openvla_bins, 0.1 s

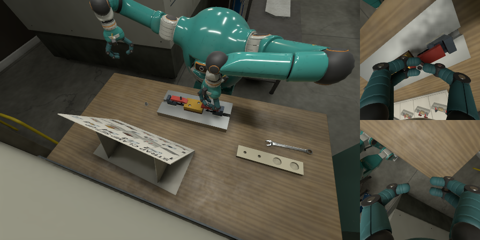R -295 -335 836, 10 53 84, -94 33 -10, 36, tips 0 -27 129, 12 26 131, -12 25 131. L 126 -69 721, 3 49 87, 56 71 -43, 3, tips 0 13 129, 12 -6 130, -12 -6 131. Base. Camera 660, -9 -53 -84

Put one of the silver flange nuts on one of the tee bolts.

128 128 128 128 128 128 72 128 128 128 128 128 128 128 128 128 128 128 128 130 139 145 1 128 128 128 128 129 127 128 129 128 128 128 128
